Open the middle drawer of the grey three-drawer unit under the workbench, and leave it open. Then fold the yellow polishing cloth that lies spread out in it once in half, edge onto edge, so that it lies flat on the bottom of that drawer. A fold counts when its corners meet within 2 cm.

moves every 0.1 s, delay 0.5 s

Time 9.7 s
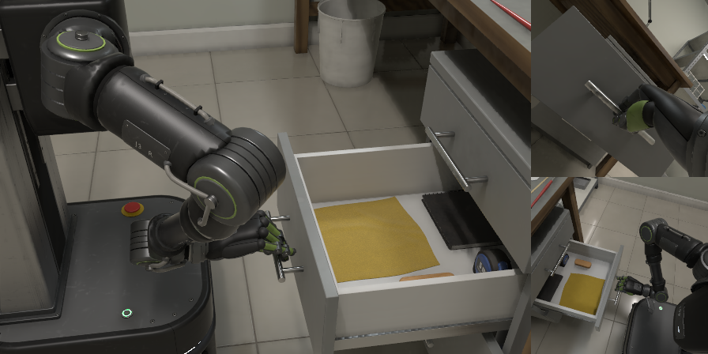C536 R503677440570571510570429511000t515545612i523558612m506552613r489555611l472580598e491608394

R493497498e493501495
hold
hold
hold
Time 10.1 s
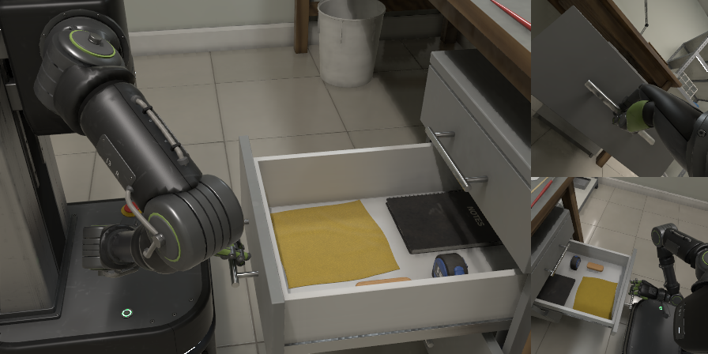C536 R486677437570571510570429511000t516544612i523558612m506552613r489555611l472580598e479616385

R498497499t504519491i500491497m500495498r500497499
R497496499t500501500i500499500m500499500r500499500e494497494
R496496499t500499500i500501500m500501500r500501500l500501500e491497492
R496496499t500502499i499499499m500500499r500499500e491497492
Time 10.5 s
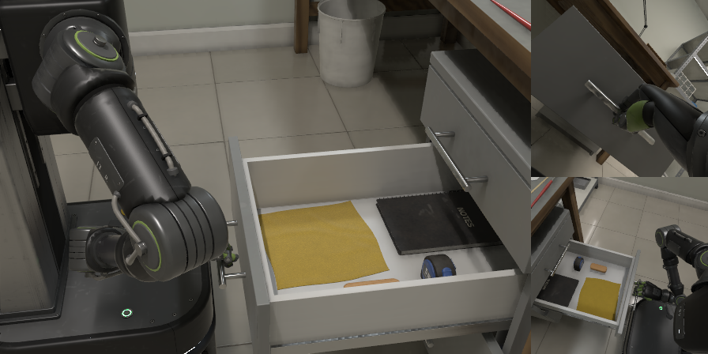C536 R483677437570570510570429511000t516545612i523558612m506552613r489555611l472580598e476618383

R496497500t499503499i500499500r500501500e493498494
R496497500t500505498i500499500r500499500e492498493
R492493499t499500498i500506501m500506500r500506500l500504499e489496491
R488488499t500493498i500515502m500515501r500512500l500506498e484495489
R485486499t501485498i501524502m500524500r499520500l500510496e483494488
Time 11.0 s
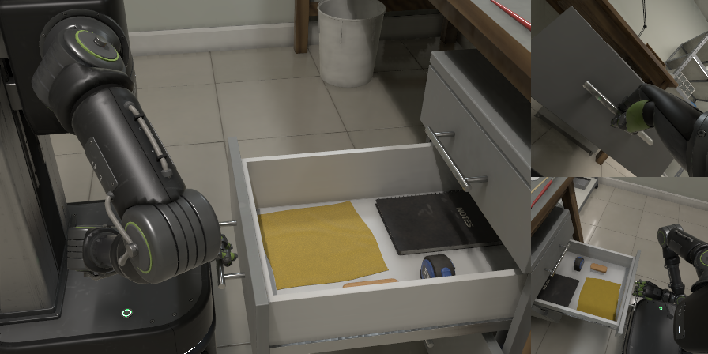C536 R482676436571570510569429511000t516540613i523559612m506553613r489556611l472581598e474617381

R487487499t501484498i501518501m500523499r499518500l500509497e484494489
R493493500t501489500i501508500m500512500e490496494
Rt500497501i501501500m501502500r500504500l499505498
Rm501498501
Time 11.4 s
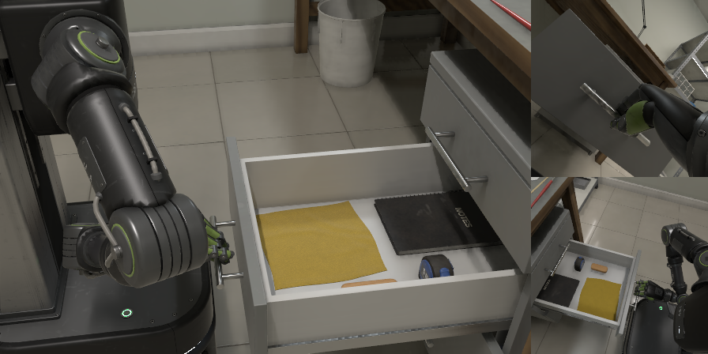C536 R480674436570570510570429511007t515535613i523560612m506558614r489559611l472583597e471616379

Rt500502501l499500500
R500500500l500498501
Rl500497501
R500498500l501497501
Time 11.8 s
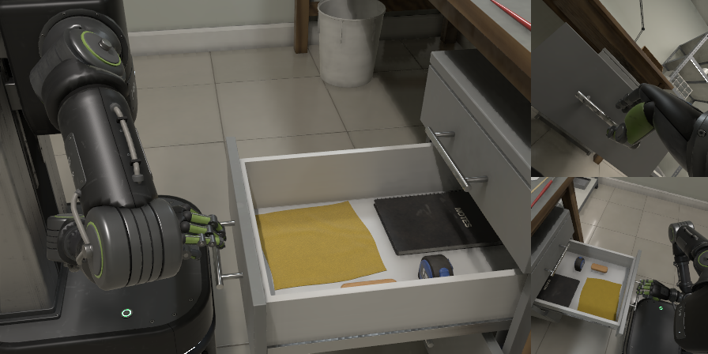C536 R476670436570570510570429511041t516520612i524575614m506580614r488578611l472592594e464614374

R500493500l500497501e500494500
R500486501l500498501e500487500
R500479501l500498501e500480500
R500473501l500498501e499475498
R500473500l500496501e498475498
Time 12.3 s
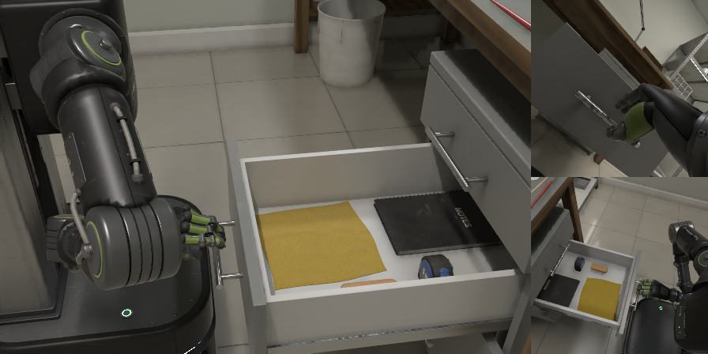C536 R476670435570570511570429511038t516522613i525576614m507578614r489578611l471590594e464614374

R500477500l500496502e499478499
R500480500l500496501e500480501
R500479501l500496501e500479501
R500477500l501496501e500478500
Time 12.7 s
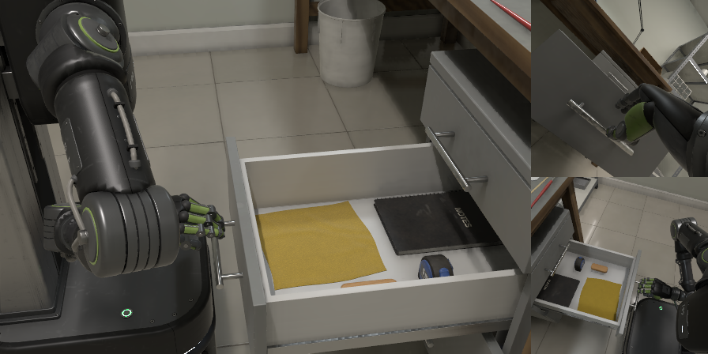C536 R476663436570571511570429511038t516522613i525576614m507578614r489578611l471588595e464609374

R500479500l500498501e500480500
R500481500l501498501e500481500
R501481501e500481501
R501480501e500480500
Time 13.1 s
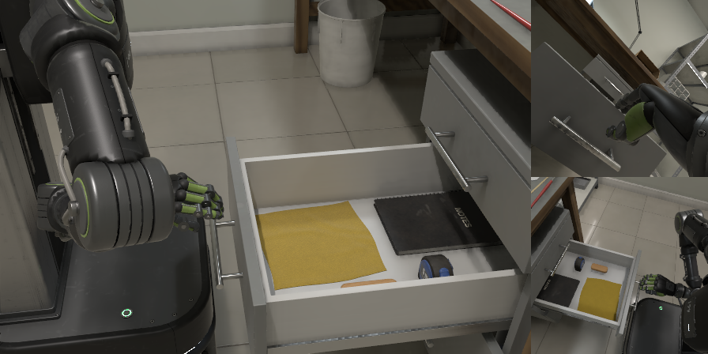C536 R476652436570570511570429511038t516522613i525576614m507578614r489578611l471582597e464597374

R500480501e500480500
R500484500e501483502
R500491500e502490503
Re502497503
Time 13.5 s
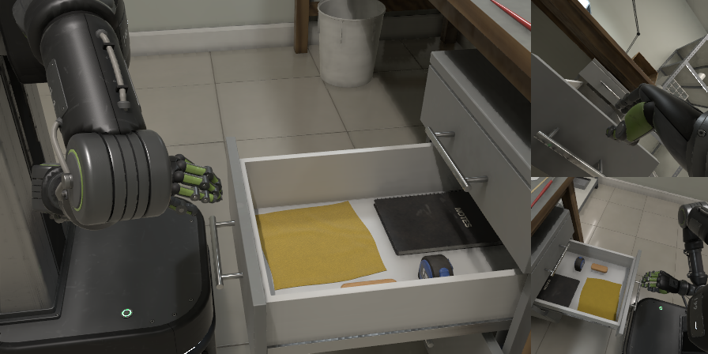C536 R476645435570571511570429511038t516522613i525576614m507578614r489578611l472580598e464591373

hold
hold
R511500502499500503500e494490493
R525500504499500507500e491479488
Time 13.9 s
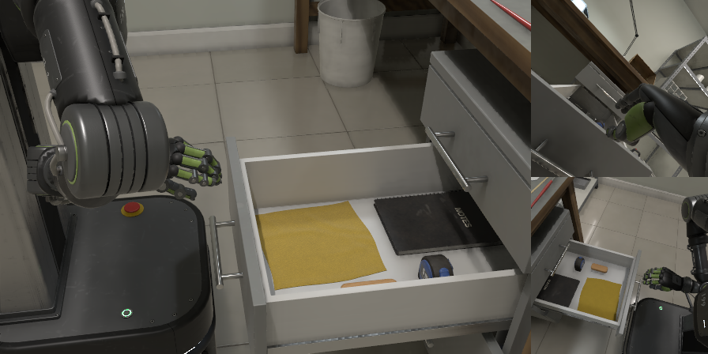C536 R476638435570570511570429511038t516522613i525576614m507578614r489578611l472579598e465582374

R539500506498500510500e489472486
R548501508498500513500
R553502508498500515500
R552502508498500516500
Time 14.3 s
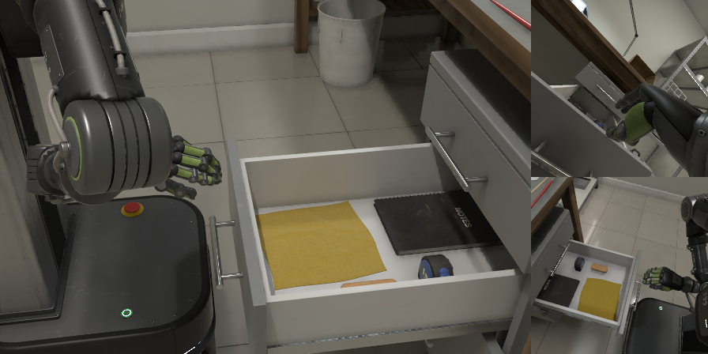C536 R476638436570571511570429511038t516522613i525576614m507578614r489578611l472579598e465582375

R549504508498500517500
R545507508498500517500
R540510507498500517500
R534513506497500517500t500497500i500504500m500503500r500503500l500502499
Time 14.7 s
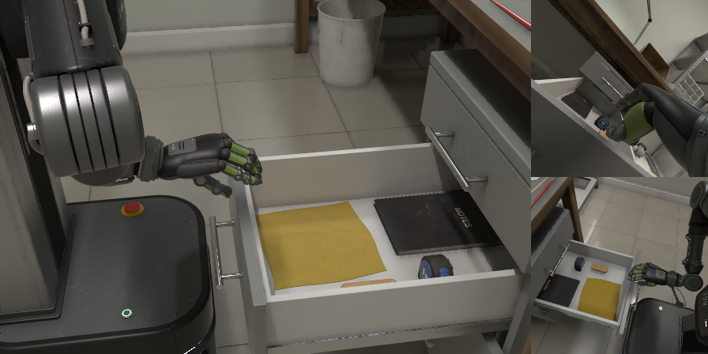C536 R493639438558581508580441513038t516522613i525576614m507578614r489578611l472579598e461572370

R528519505497500517500i500505500l500503499
R524524504498500517500i500504500e525500513
R518528503498500515500t500493500i500507499m500506500r500506500l500505499e523504514
R511531502498500513500t500497500i500502500m500502500r500503500l500502500
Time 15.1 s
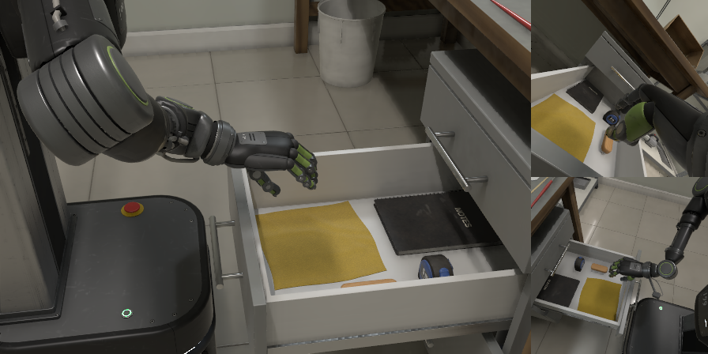C536 R514643441534594505593466514038t516522613i525576614m507578614r489578611l472579598e464566369

R506531502498500509500t500493500i500507499m500507500r500507500l499505498
R502529501499500507500t500499500i500503500m500501500r500501500l500501500
R500527500499500506500t500494500i500507499m500506500r500506500l500505498
R500524500499500505500t500499500i500502500m500501500r500501500l500502499
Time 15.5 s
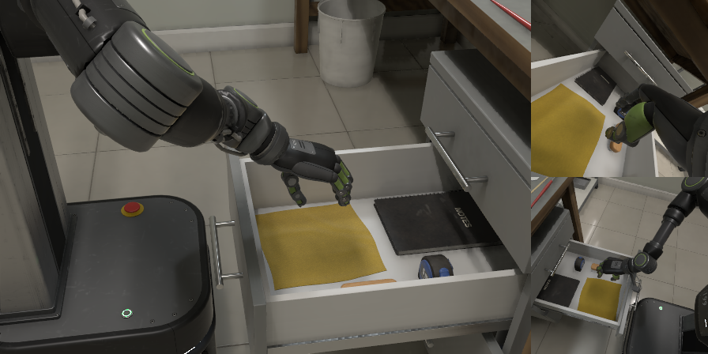C536 R523652443513599502598487515045t516520613i525581614m507581614r489581611l472582597e472566373

R499519500t500494500i500506499m500506500r500506500l499506498
R499512500500500502500t500489500i500510498m500510500r500510500l500506497
R500506500t500486500i500512497m500513500r500512498l499510495
Rl499508496
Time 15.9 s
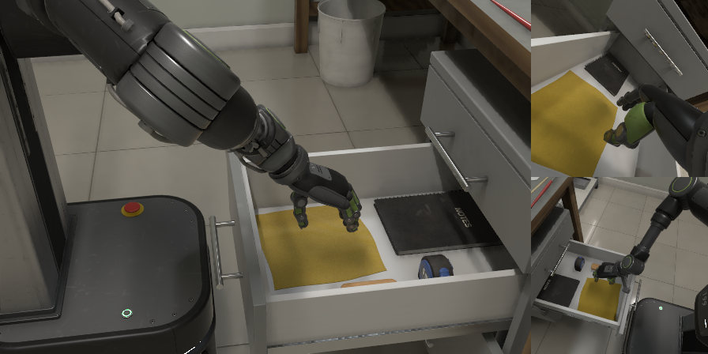C536 R525666443499600500599501515056t516514613i525586613m507586614r489587611l472586596e482569381

Rr500504499l499507496
hold
hold
hold
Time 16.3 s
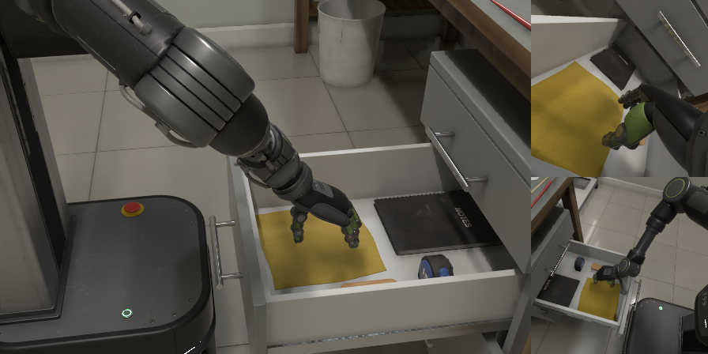C536 R525672443495600499599505515077t516503613i525595611m507597615r489598611l472591594e484571384

hold
R500500500
hold
hold
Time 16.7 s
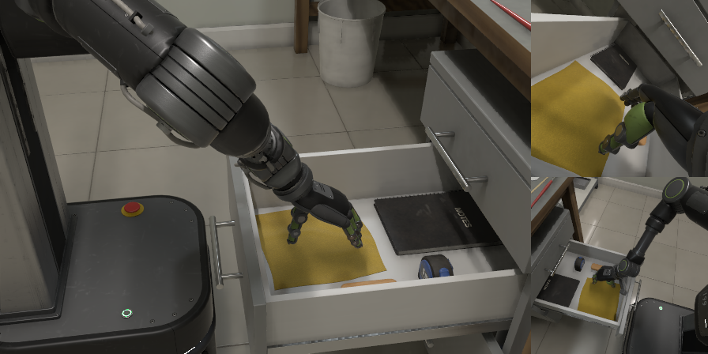C536 R525672443495600499599505515083t516498613i525600610m507601614r489602610l471595592e484572384

R500500501
hold
R503501505t500504501i500499501m499500500r500497501l500501500
R507503512500499500500t501514502i500494502m499497501
R512507520500498500500t500505500i500497501m500495500r500496501l500497501
R516509525500497500500i500498501r500495501l500498501e514511522
R518510528500496499500t500503499i500496501m500492499r500494500l500495503
R519510530500496499500t500501499m500496499r500495500
R517511527500497499500t500503500i500492502m500495500r500496500l501495502
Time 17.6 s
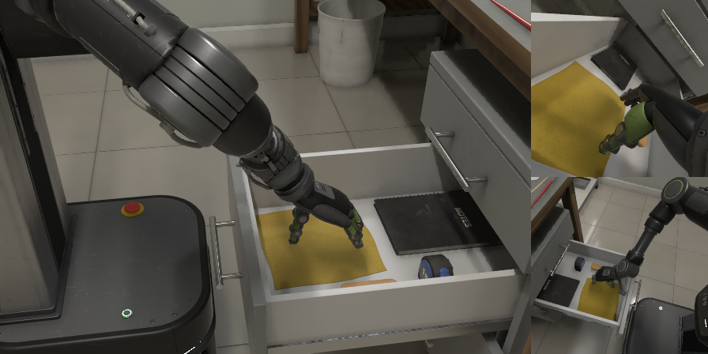C536 R526673444495600499599505515083t516500614i525599610m507601614r489600610l471595592e485572384

R512513519500498499500t500504500i500497501m500495501r500495500l500498501
R507515511i500497501l500499501
R503514505t500504500i500497501m500497500l500499501
R500509502t500502500i500499500m500500499
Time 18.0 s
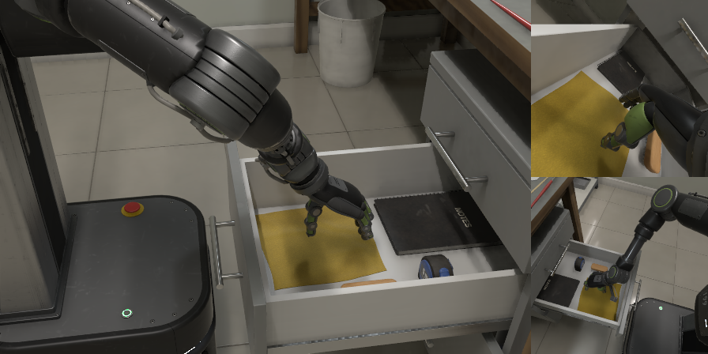C536 R532677454496600499598504520071t516507614i525594612m507594614r489593611l471592594e490576393

R499504500t500512499i500494501m500497499
Rt500501500i501500500m500499500
R500500500t500499500i500502500
hold
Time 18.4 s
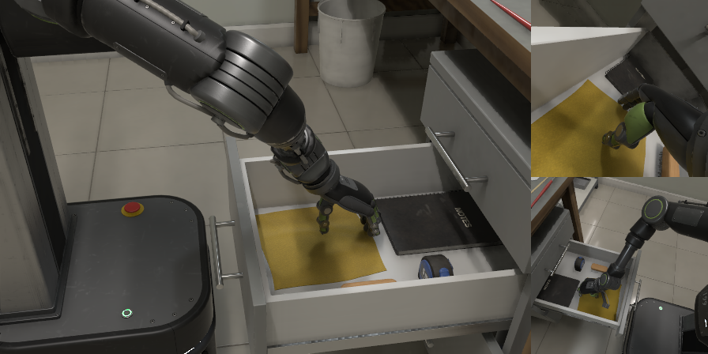C536 R537684462496600499597504523061t517511614i525589613m506588615r489588611l471588595e494581404

hold
Ri500501500m500501500
R500501500
hold
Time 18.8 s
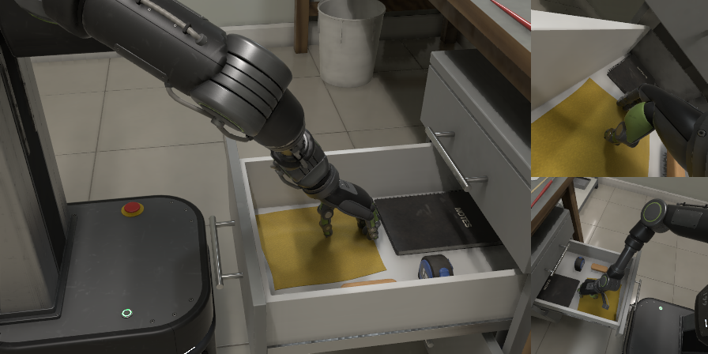C536 R537685462497600499597504523055t516515613i525585613m506587614r489588611l472586596e494582404

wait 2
R498501499
R497501496499502501500
R496501494499504501500m500501501
R495501493500505500500
R495501493500504500500
R495502493500504501500
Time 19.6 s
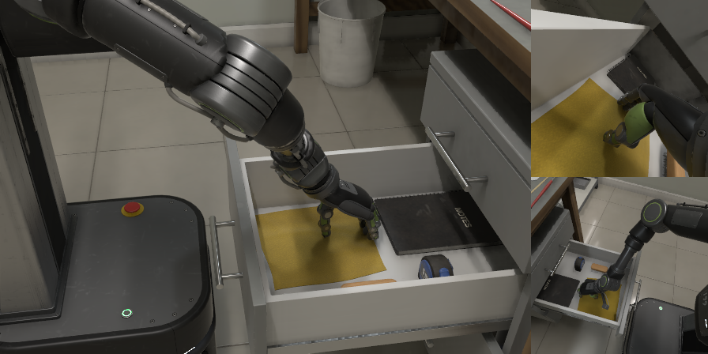C536 R537685462497600499597503523057t516513613i525587613m506587614r489588611l472586596e494582405

R495502495500503501500t500504500i500496501m500496500r500496500l500498501
R494501497
R493501498t500505500i500496501m500490500r500495500l500495501
R494501499t500504500i500497501m500495500r500495500l500496501
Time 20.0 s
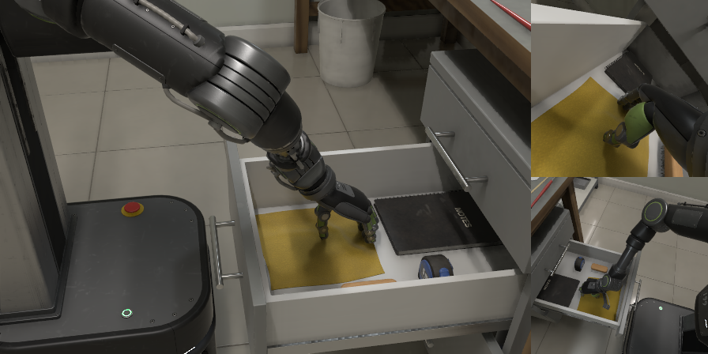C536 R535685460497600499598503518059t516513613i525587613m507589615r489588611l472586596e494582403

R494501499t500509500i500492501m500492500r500495500
R493501499t500504500i500495500r500495500l500495501
R493501499t500508500i500492500m500490500r500495500l501493501
R494501499t500504500i500493500m500494500r500495500l501493501
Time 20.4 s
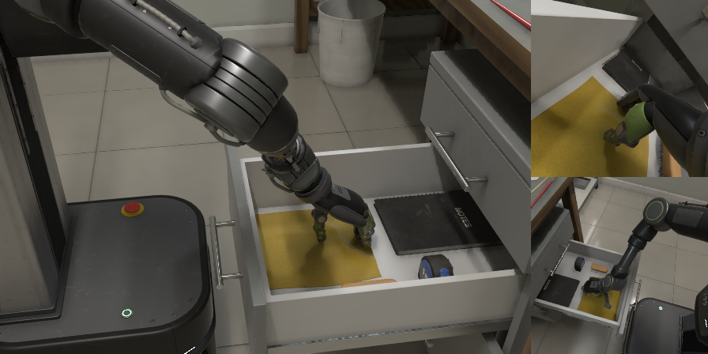C536 R534685458497600499599503515052t516516613i525584614m507585615r489584611l472583597e493582401

R494501500t500509500i500492500m500494500r500491500l500494501
R494501500t500504500i500496500m500494500r500495500l500494501
R494501500t500508500i500494500m500490500r500492500l500493501
R494501499t500505500m500494500l500493500
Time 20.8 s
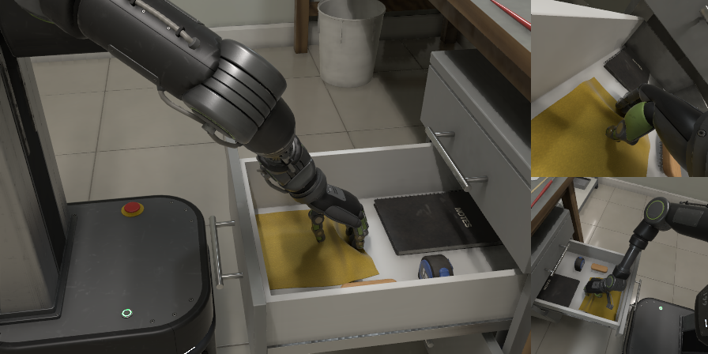C536 R531685457497600499599503515037t516523614i525576614m507577615r489578611l472577598e492582401

R495501499t500506500m500494500r500494500l500496500
Rt500505500i500498500r500495500l500497500
hold
Ri500498500
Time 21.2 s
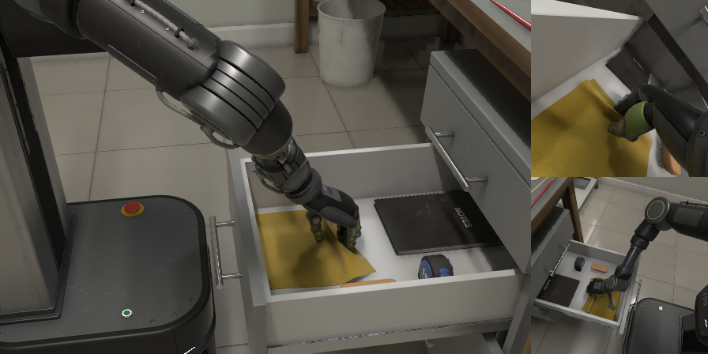C536 R530685457497600499599503515024t517529614i525569614m507570615r489571611l472571599e492582400

Rt500503499i500501500m500499500r500497500l500497500
Rt500501500i500498500m500501500r500500499l501500500
Rt500506500i500495499m500495500r500494500l500496500
R499500500l500495500
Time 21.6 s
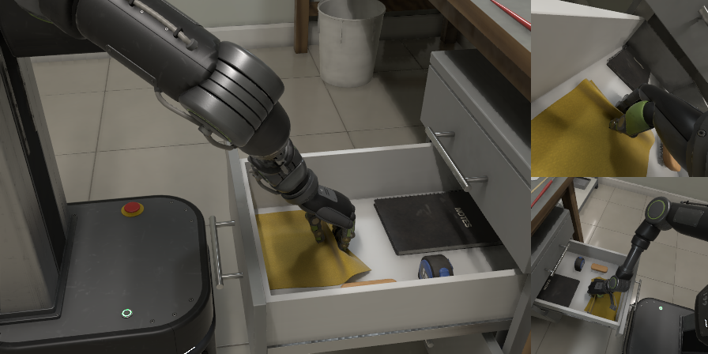C536 R528685457496600499599504515011t517537614i525565613m507562614r489563612l472565600e492582400

Rt500506499i500496499
Rt500507498i500496499m500495500r500493499l500495499
Rm500495500r500494499l500495499
Rm500495500
Rt500501500i500497499m500499500
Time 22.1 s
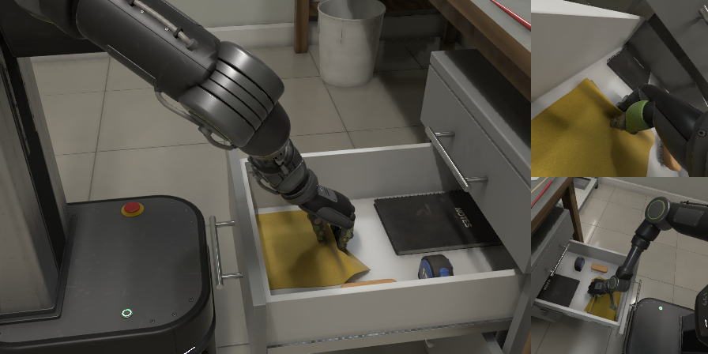C536 R528685457496600499599504515004t516540614i525561612m507559614r489560612l472562599e492582400

Ri500496499
hold
Ri500497499
Rt500504499i500499500m499498499
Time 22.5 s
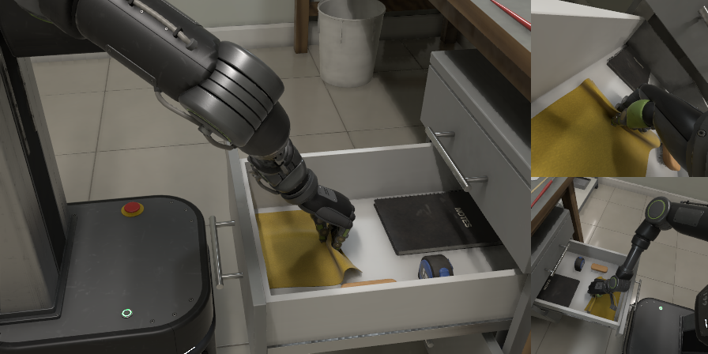C536 R528685457496600499599504515000t516543614i525558612m507555615r489552611l473553598e492582399

Rt501509497i499498499m499496498
Rt501513496i499496499m499495498
Rt502515495i499495498
hold
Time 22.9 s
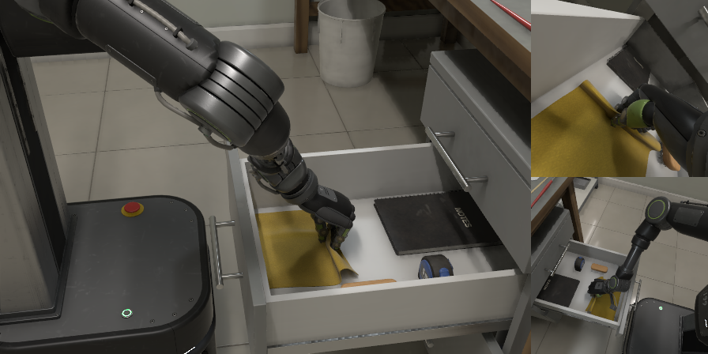C536 R528685457496600499599504515000t516541614i525555611m507555615r489551611l473552598e492582399

hold
hold
hold
hold
R502498500499501507500
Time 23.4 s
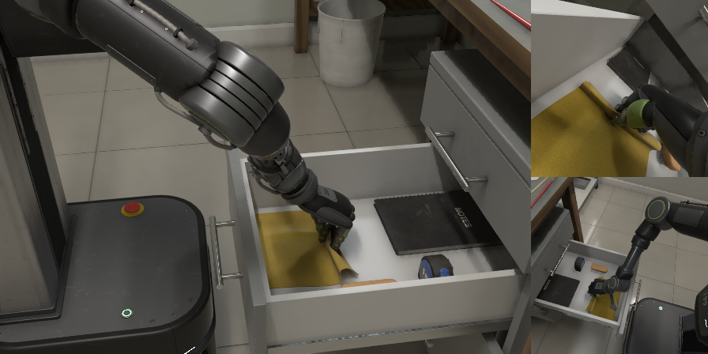C536 R528685457496600499599504515000t516542614i525556611m506554615r489551611l473552598e492582399

R503494500498501514500
R505491501497500518500
R506491502497500518500
R509493502497500517500e510488514
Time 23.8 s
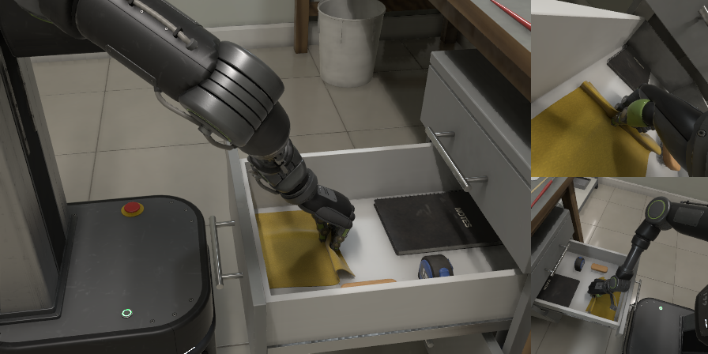C536 R528685457496600499599504515000t516543613i525556611m506554615r489551611l473552598e492582399

R512496502498500517500
R516499503498500517500
R519501504498500515500
R518503504498500513500
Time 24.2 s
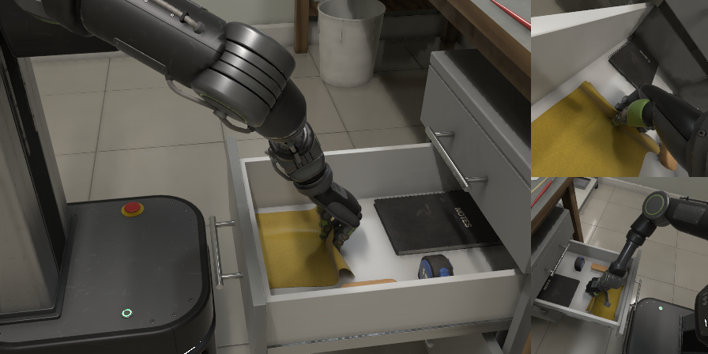C536 R529683457477597496596523514000t516543613i525556611m506555615r489551611l473552598e495577402

R517503503499500511500
R517503503
R517502503
R516502503
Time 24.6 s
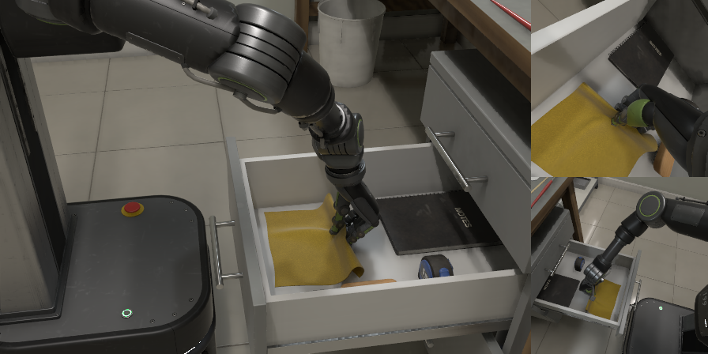C536 R534682457455589493588546512000t516543613i525557611m506555615r489551611l473552598e499574409

R514501502
R508501501
hold
hold
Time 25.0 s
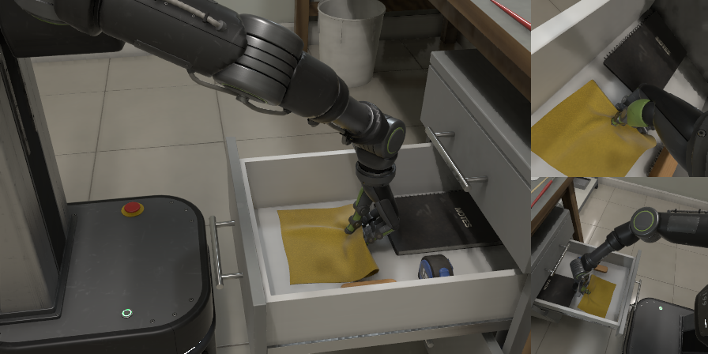C536 R541683459444582492581557512000t516543613i525557611m506555615r489551611l473552598e498581419

hold
hold
R500498500t501512496i499495498m500496498r500501501l499502501
R500497501t501507498i499498500m500499499r500503501l499505501
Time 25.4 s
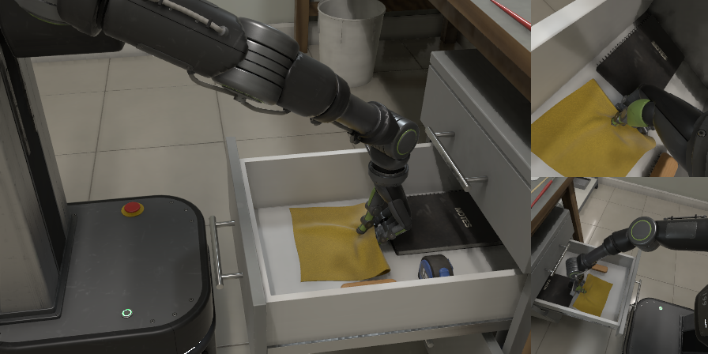C536 R546684459444582492582557511000t516543613i525557611m506555615r489551611l473552598e497585426

R500496501500499499500t500496500i500506502m501508500r500511501l500511502
R500496500t500496500i500503501m500504499r500507500l500507501
R501496500t500490500i500508502m500509499r500507499l500510501
R502496500t500487500i500510501m500512499r500510500l500510500
R503493501500500498500t500486500i500511501m500513500r500514500l501510500
R504489501500500495500l501508499
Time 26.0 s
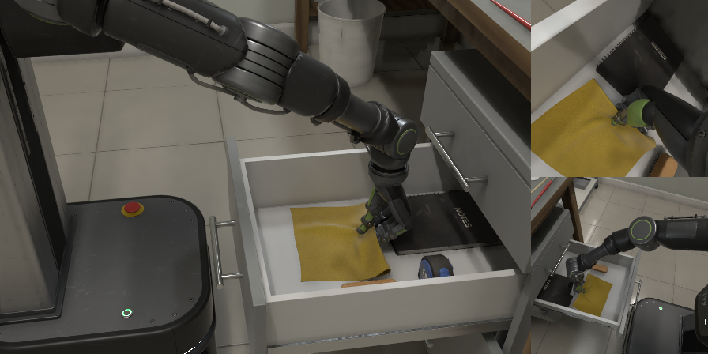C536 R546683460444583492582556512000t516544613i525557611m506555615r489552611l472554598e497584426

R506483501501500491500t500495500l500507499
R507478501501500488500t500501500i500502500m500498500r500499500l500502500
R500480499501501485500t500497500i500507500m500503500r500504500l499506499
R490486496502502484500t500499500i500505500m500501500r500502500l499504500
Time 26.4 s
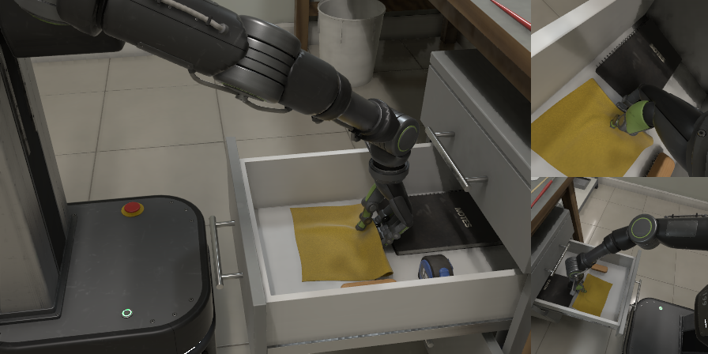C536 R547682460445583492582556512012t516536613i525564613m506565614r489562611l472566600e498583425

R482492495502502484500t500494500i500510500m500506500r500507500l500507499
R478495495502502485500t500499500i500505500m500501500r500501500l500503500
R476497495502502484500t500494500i500510500m500506500r500506500l500506499
R477497495502502484500t500499500i500505500m500501500r500501500l500501500
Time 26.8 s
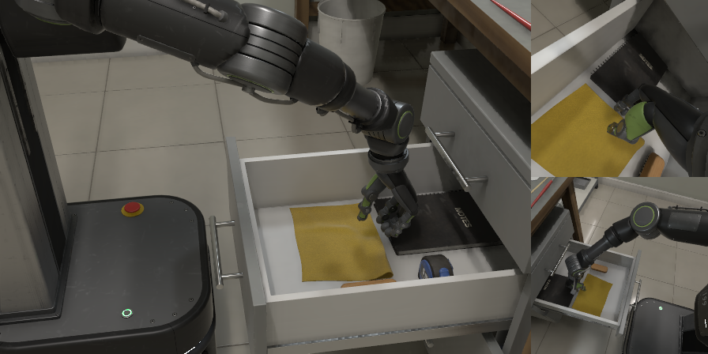C536 R550676460455589492588545513027t516527613i525569614m506573614r489572611l473571599e500576418

R482497497502502487500t500494500i500509500m500506500r500506500l500506499
R487498498502501491500t500495500
R494499499501501495500m500504500
R497500500
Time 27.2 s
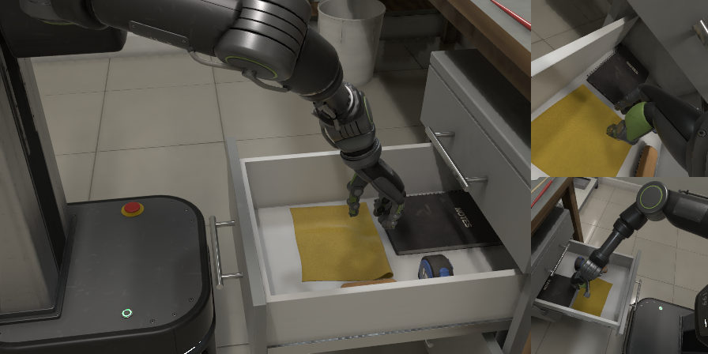C536 R544672458477597495596524512034t516524613i524573614m506576614r489577611l472577599e500567408

hold
hold
R501509503500501499500
R502519506
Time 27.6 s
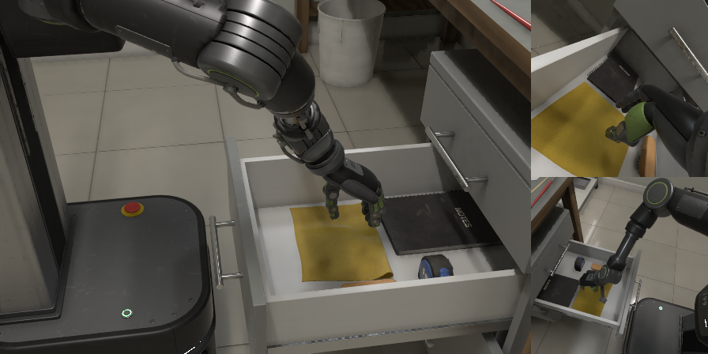C536 R537671456495600499599505510045t516519613i524580614m506581614r489582611l472581598e497569400

R501524507500501499500
R501524506500501499500
R500520503
R500515501
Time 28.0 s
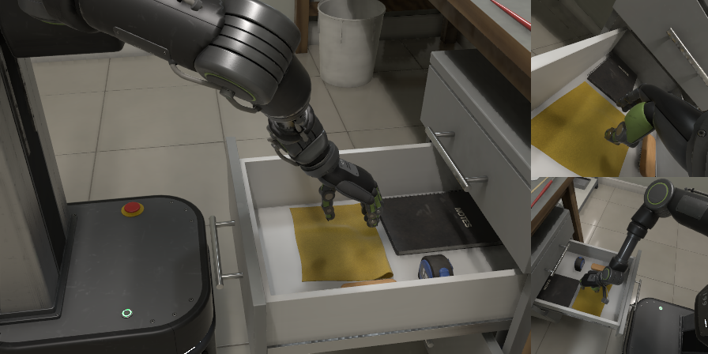C536 R537671456497600499600503509049t516517613i524582614m506583614r489583611l472582597e496569400

R500507500
hold
hold
hold
